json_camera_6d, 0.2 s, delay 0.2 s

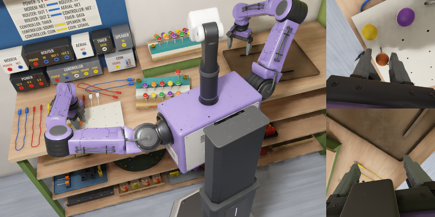R 390 -307 1594, 9 68 73, 80 39 -46, 94. L -394 71 1473, 10 68 72, 34 -71 62, 38. Base. Camera 1159, -9 -68 -73
{"right": {"position": [0.390, -0.307, 1.594], "rotation": [0.599, -0.620, 0.507, 0.796, 0.389, -0.464], "gripper": 0.094}, "left": {"position": [-0.394, 0.071, 1.473], "rotation": [-0.936, -0.186, 0.299, 0.339, -0.707, 0.621], "gripper": 0.038}, "base": [0.000, 0.000, 0.000]}

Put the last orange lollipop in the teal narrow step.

{"right": {"position": [0.390, -0.308, 1.595], "rotation": [0.600, -0.619, 0.507, 0.795, 0.391, -0.464], "gripper": 0.094}, "left": {"position": [-0.394, 0.074, 1.476], "rotation": [-0.936, -0.187, 0.298, 0.339, -0.708, 0.620], "gripper": 0.038}, "base": [0.000, 0.000, 0.000]}
